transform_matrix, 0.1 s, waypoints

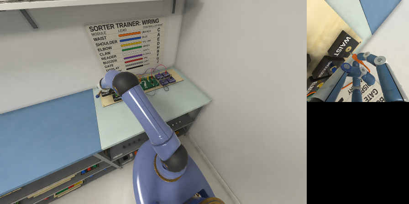R 766 213 74, 73 19 -66, 64 17 75, 17, tips 0 28 101, 12 0 144, -11 0 143. Base. Camera 9 117 654, 57 -28 -77, -44 -90 0
matrix: -0.257 0.635 0.729 0.766 0.966 0.169 0.193 0.213 0.000 0.754 -0.657 0.074; gripper: 0.017; thumb: 0.000 0.028 0.101; index: 0.012 0.000 0.144; middle: -0.011 0.000 0.143
base: 0.000 0.000 0.000

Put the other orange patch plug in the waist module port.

matrix: -0.258 0.579 0.774 0.768 0.966 0.131 0.224 0.211 0.028 0.805 -0.593 0.068; gripper: 0.003; index: -0.003 -0.002 0.136; middle: 0.004 -0.002 0.135
